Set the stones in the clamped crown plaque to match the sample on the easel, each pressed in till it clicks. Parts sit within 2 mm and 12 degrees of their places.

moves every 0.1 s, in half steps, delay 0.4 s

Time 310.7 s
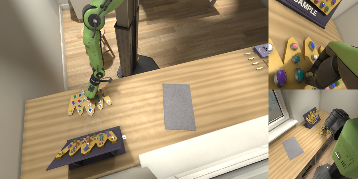C565 R427714334476597510459499409003t516534625i516560626m507544568r490541560e452602383

R496464474489504513500t500495500i499505500m500500502r500499502
R494458457484506519500i499503499m500499504r500499504
R491454447480506524500t500499500r500499504
R489448441479506525500t500492500i500508500m499499503r500500503
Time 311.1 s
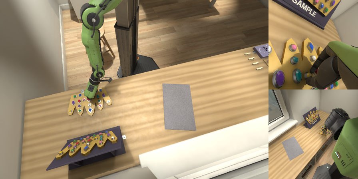C565 R427711333475596509459498409006t515532625i516562626m507544568r490541560e451598381

R492444441478504524500t500484500i500517500m499500502r500500502
R494444447479504522500t500477500i500523500m500500502
R494450457482504520500t500479499i500520499
R495460469486502515500
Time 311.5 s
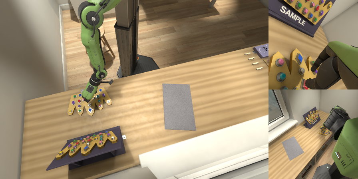C565 R424702324462592499457481412011t515528625i515565625m507543572r490540564e453595377

R496470478490502510500
R498484487t500498500
R499494496
hold
